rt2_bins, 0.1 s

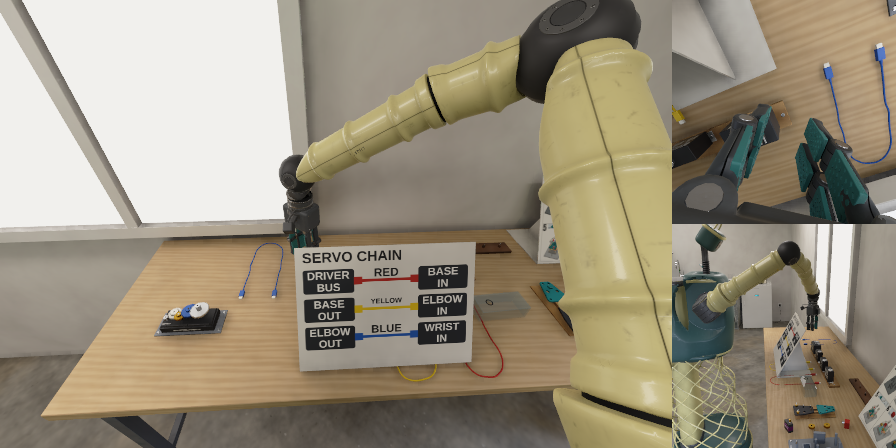R 707 19 984, 0 0 -100, 66 75 0, 40. Base. Head -6 37. Camera 137 -10 1493, 80 -8 -60, -10 -99 0

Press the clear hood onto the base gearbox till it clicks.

0 134 110 132 128 128 121 160 128 128 128 128 128
